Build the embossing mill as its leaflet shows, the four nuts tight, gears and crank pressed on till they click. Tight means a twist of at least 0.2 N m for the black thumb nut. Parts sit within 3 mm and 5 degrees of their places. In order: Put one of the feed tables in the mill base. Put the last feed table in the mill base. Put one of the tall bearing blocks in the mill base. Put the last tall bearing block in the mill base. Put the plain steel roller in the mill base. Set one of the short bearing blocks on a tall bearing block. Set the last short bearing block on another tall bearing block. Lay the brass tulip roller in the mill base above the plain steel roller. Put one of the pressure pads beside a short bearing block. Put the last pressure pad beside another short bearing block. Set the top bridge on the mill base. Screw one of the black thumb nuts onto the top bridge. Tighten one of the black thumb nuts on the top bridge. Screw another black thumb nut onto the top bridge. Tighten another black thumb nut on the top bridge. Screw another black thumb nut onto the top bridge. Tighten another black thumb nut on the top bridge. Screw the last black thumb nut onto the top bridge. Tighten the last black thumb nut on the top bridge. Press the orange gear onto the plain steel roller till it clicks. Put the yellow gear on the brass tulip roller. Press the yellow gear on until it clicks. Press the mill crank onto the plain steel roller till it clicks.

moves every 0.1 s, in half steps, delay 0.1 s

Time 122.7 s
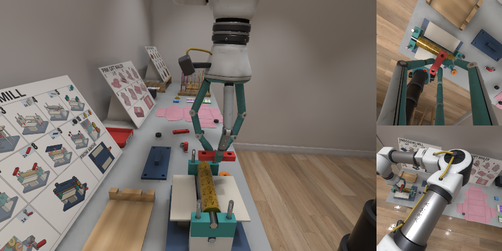C522 R518546332500600501498499600019t500480699i512509698m489509698e526444417

R489492373499498502500
R493506400
R496520432
R499520463
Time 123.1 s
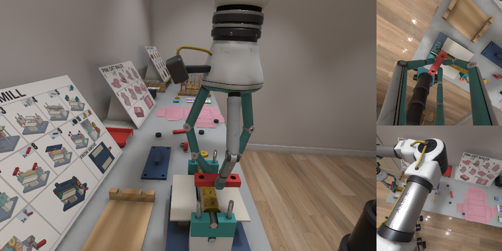C522 R515546313500600501497499600019t500480699i511509698m489509698e520444398

hold
hold
R502500496
hold
hold
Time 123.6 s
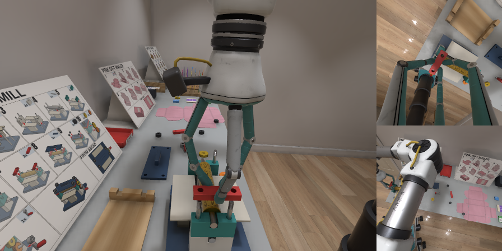C522 R515548310500600500497500600019t500480699i511509698m489509698e519446393

R503500499497500501500
R504504500495500502500
R504508502493500501500
R504510500493500501500i497495499m502495499
R504512500
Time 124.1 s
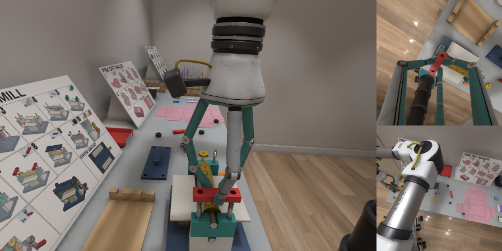C522 R515549310499600498497502600019t500480699i511509698m489509698e519447395

R503514499i497496499m503496499
R503518499499500502500
R503520499
R503518499
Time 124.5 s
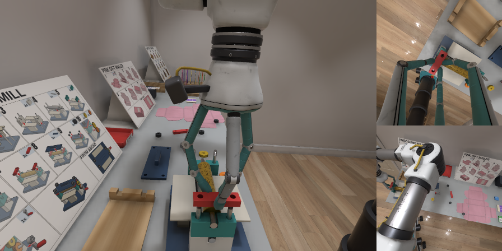C522 R515552310499600496497504600019t500480699i511509698m489509698e520448396

R501512498
hold
R504502497
hold
